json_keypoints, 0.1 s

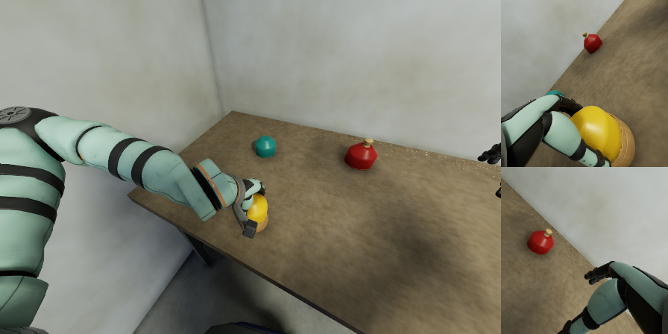R 478 -355 200, 0 1 -100, 93 -38 0, 81, tips 13 -10 103, 18 89 104, 3 89 105. L 421 78 66, 3 0 -100, -94 35 -2, 69, tips 12 1 105, 18 -80 105, 4 -80 105. Base. Head 12 32. Camera 193 18 435, 69 18 -70, 20 -98 -5
{"right": {"points": [477.8, -355.6, 320.2, 431.2, -336.0, 200.3, 524.5, -373.8, 200.1], "thumb": [12.6, -10.3, 103.3], "index": [17.8, 89.0, 104.3], "middle": [3.4, 89.5, 105.3]}, "left": {"points": [417.6, 78.7, 185.5, 378.8, 93.8, 64.4, 462.5, 63.0, 66.6], "thumb": [12.1, 1.4, 105.5], "index": [18.2, -80.5, 105.0], "middle": [3.6, -80.3, 105.3]}, "base": [0.0, 0.0, 0.000], "head": [0.210, 0.563]}

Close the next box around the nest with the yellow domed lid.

{"right": {"points": [477.5, -355.9, 320.2, 430.9, -336.1, 200.4, 524.1, -374.0, 200.1], "thumb": [12.6, -10.2, 103.3]}, "left": {"points": [416.9, 78.9, 184.3, 377.2, 94.4, 63.2, 462.5, 62.8, 65.4], "thumb": [12.1, 2.7, 105.4], "index": [18.0, -81.4, 105.0], "middle": [3.6, -81.3, 105.4]}, "base": [0.0, 0.1, 0.000], "head": [0.212, 0.564]}
